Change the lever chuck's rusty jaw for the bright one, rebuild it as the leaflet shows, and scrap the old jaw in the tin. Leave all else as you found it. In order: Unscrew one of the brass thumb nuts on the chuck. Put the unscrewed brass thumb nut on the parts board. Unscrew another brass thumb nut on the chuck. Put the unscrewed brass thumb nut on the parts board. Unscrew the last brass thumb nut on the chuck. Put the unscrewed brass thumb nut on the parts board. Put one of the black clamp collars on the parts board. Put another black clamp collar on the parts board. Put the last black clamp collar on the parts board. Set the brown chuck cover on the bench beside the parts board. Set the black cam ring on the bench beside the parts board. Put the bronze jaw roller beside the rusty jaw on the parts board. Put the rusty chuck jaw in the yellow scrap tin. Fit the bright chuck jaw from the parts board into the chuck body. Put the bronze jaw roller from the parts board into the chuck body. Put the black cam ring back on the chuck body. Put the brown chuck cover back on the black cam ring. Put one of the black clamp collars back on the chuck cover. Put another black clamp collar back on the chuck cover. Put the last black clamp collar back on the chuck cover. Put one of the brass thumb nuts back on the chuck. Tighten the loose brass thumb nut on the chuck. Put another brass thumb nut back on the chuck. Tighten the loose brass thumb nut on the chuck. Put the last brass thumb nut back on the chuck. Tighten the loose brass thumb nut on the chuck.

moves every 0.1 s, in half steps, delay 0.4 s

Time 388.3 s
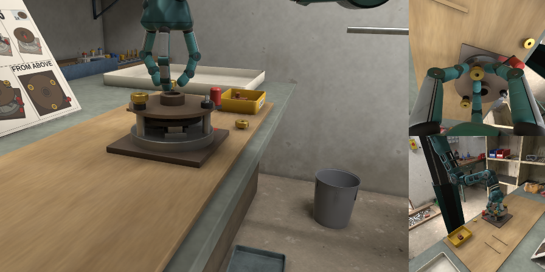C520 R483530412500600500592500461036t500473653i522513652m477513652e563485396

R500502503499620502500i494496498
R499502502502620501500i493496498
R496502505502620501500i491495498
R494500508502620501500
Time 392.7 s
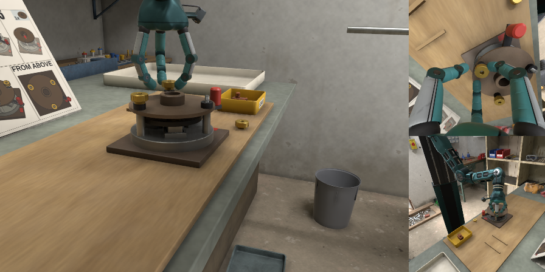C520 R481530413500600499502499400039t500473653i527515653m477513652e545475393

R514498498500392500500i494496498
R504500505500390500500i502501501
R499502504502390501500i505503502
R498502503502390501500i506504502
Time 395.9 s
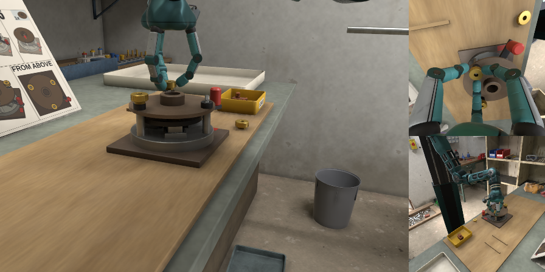C520 R484530412501600500570499429032t500473653i517510650m477513652e561484395

R489502502498588499500
R496502505499614502500i495497499
R499502502502620501500i494497498
R499502502502620501500i493496498
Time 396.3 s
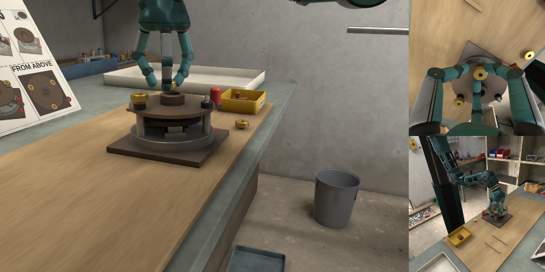C520 R480530412500600501590500456039t500473653i526515653m477513652e560484396

R495500504502622501500i492495497
R492500507502622501500i491495497
R494500511503608500500i490494497
R509500502503540500500
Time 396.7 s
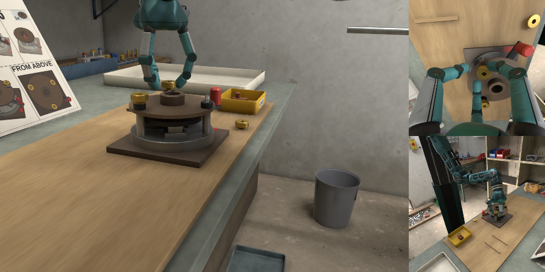C520 R481530413501600500542499409040t500473653i527516654m477513652e551480393

R524500488501462498500i489494496
R523500490501406498500i489494496
R513498500502384501500
R505498504502376501500i497498499
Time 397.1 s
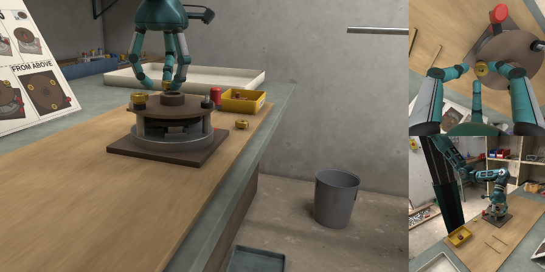C520 R481530413500600499468499405039t500473653i527516653m477513652e542473394

R502498504500374500500i498499500
R498500503500374500500i499500500
R494500501500382503500i501501501
R481500496500424503500i502501501
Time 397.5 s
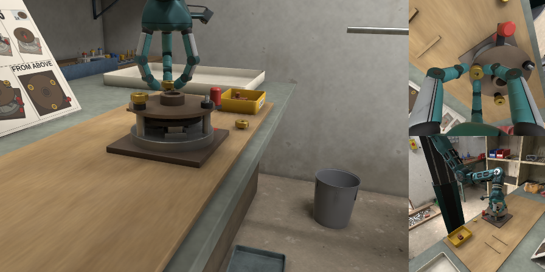C520 R484530411500600499533499406032t500473653i518510650m477513652e556482393

R469500491500476503500
R475500496500540500500i501500500
R489504502498588499500i496498499
R498504503500614500500i494496498
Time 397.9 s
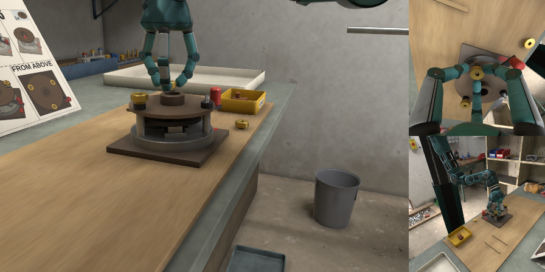C520 R483530412500600500592500461034t500473653i520511652m477513652e563485396

R500504500500620500500i493496498
R497502500502622501500i491495497
R495502504502620501500i490494497
R491502508502620501500
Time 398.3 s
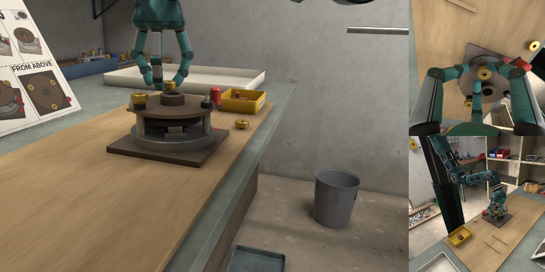C520 R480530413501600500575499433039t500473653i527516654m477513652e556482394

R494500511503608500500i489494496
R509498502503540500500i488493496
R526498489503462500500
R524500491503408500500i488493496
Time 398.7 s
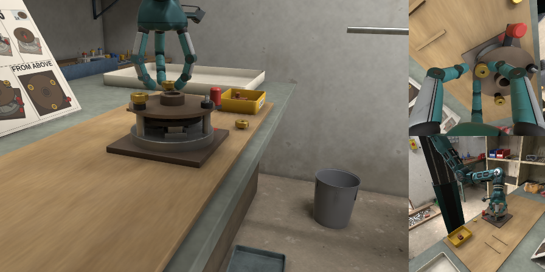C520 R481530413500600499502499400039t500473653i527516653m477513652e545475393

R514498501503384500500
R504498505500376500500i496498498
R501500506500374500500i498499499
R498502503500374500500i499500500
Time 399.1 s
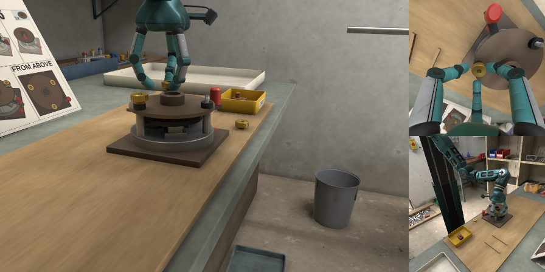C520 R483531411500600499491499400034t500473653i519511651m477513652e549478393

R495502504500382503500i501501500
R481500498500424503500i502501501
R470500493500478503500i502501500
R476498492500540500500i501501500
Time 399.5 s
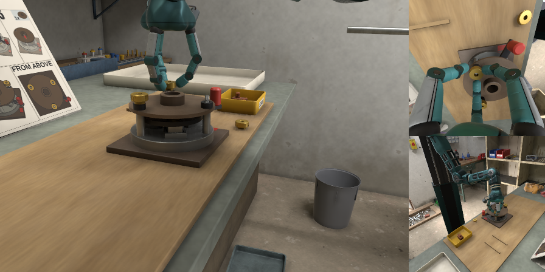C520 R484530412501600500578499437032t500473653i517510650m477513652e561484395

R490500500498588499500i498499499
R498502503500614500500i495497499
R499502502500620500500i493496499
R499502502502620501500
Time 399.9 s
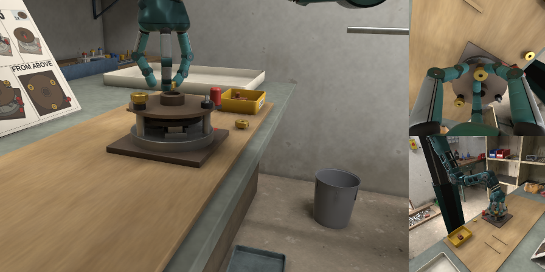C520 R480530412500600501593500462038t500473653i525514653m477513652e560484396

R495500504502620501500i491495498
R492500507503620500500i490494497
R493500510503606500500i489494497
R508500499503532500500i488493496
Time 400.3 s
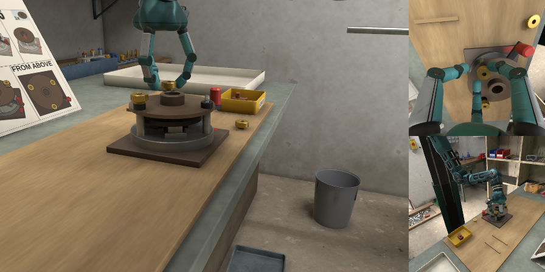C520 R481530413501600499541499409040t500473653i528516654m477513652e551479394

R524500488502450501500i487493496
R526500489502402501500i488493495
R516498502503392500500
R504498505503390500500i496498498
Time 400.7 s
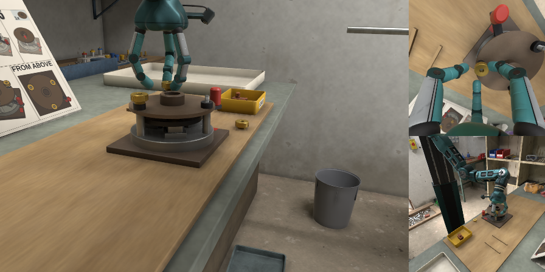C520 R481530413500600499473499404039t500473653i526515654m477513652e542473394

R499500504500390500500i498499500
R496502502500390500500i500500501
R498500503500396500500i501501501
R499500502500422503500i502501500
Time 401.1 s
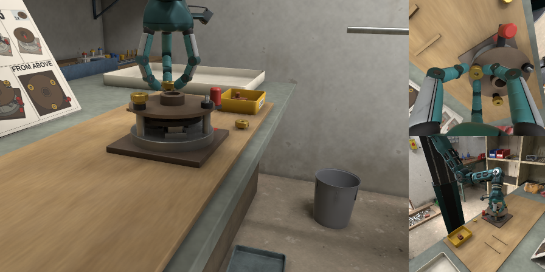C520 R484530412501600500543500410032t500473653i517510650m477513652e556482393

R502500501500454503500i501501500
R502500501500480500500i503502501
Ri503502501
Ri503502501
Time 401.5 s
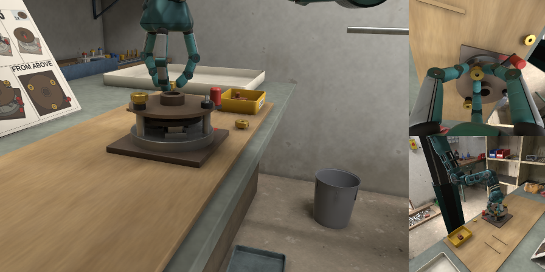C520 R483530412501600500589499454033t500473653i519511651m477513652e563485396

hold
Rt500503500i498499500m502499500
Rt500505500i496498500m504498500
R501500498500502500500t500505500m504498500
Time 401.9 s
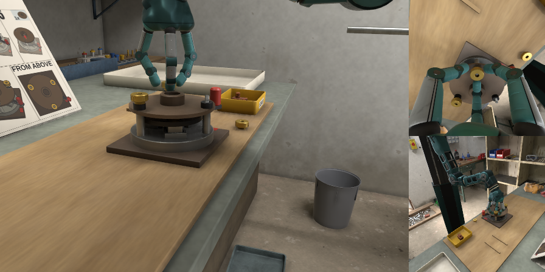C520 R483530412500600500594500467035t500473653i522512652m477513652e564485396

Rt500505500i496498500m504498500
R500502500500510500500t500505500i496498500m505497500
R500502500500538500500t500505500i496498500m501500500
R500502500500570500500t500502499i497498499m504498498
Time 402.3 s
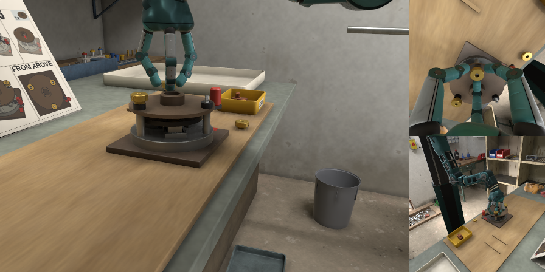C520 R484530412500600500594500467030t500477653i520511652m479512653e564485396

R501504498500598500500t500507496i492495495m510494494
R501504498500616500500t500512494i486492492m516491492
R498504499500624500500t500513494i485491491m517490491
R498502499501624498500i485492492
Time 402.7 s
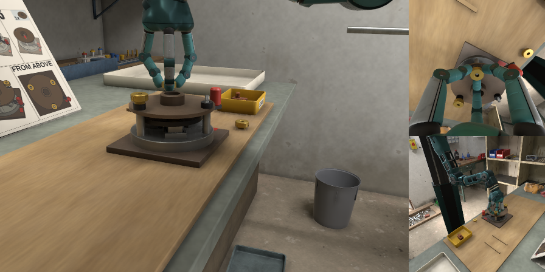C520 R484530412500600500587500450024t500481653i517510653m481511653e563485395

R498502499501624498500
R498502499501616498500
R498502499500576500500
R497502500498532499500
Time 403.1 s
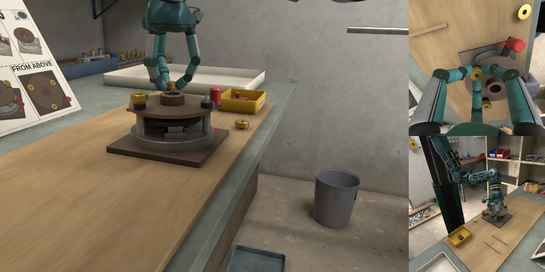C520 R484531412500600500524500403021t500482652i516509652m482510652e552480393

R497502500498506499500
hold
Rt500508496i488494494m512493494
R498502499500496500500t500503499i496498499m504498499
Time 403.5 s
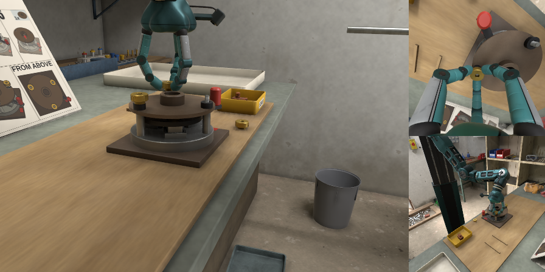C520 R484531412500600501460501409021t500482652i516509652m483510652e543474393

R498502499500488500500t500499500i501500500m499500500
R498502499499460502500t500499500
R498504499497428500500t500498500i501501500m499501500
R500502500498400499500i501501500m498501500
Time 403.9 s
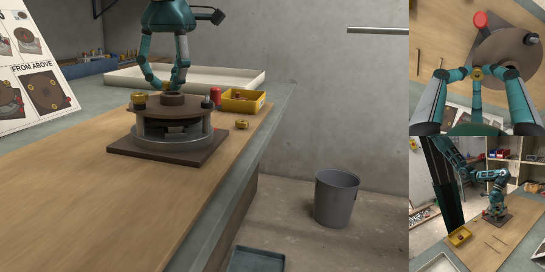C520 R484531412500600500459501409022t500482652i517510652m482510652e542474393

R500500500500384500500
R502500501500378503500t500500499m500500499
R502500501500376503500
R502500501500376500500
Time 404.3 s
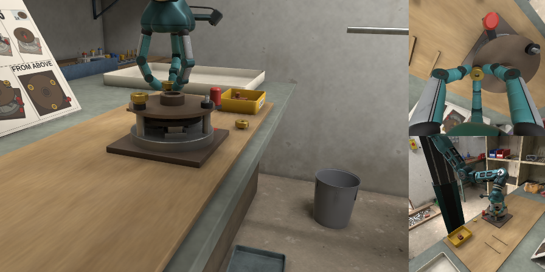C520 R484531412500600499493500400026t500479653i519511652m481511652e550478393

R500498500500384500500
R499498502500426503500t500499501m500500501
R499500502500470503500
R500502500499494502500t500499500m499500501
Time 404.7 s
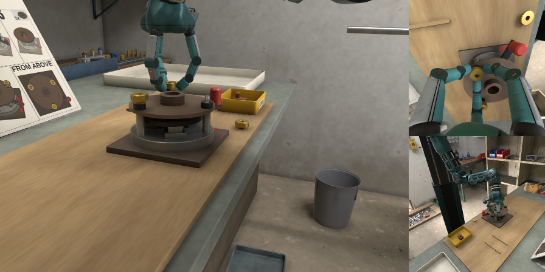C520 R484531412501600500578499438027t500478652i519511652m481511651e562485395

Ri501500500
hold
Rt500502500i498499500m502499500
R502500501500502500500t500504500i496498500m504498500
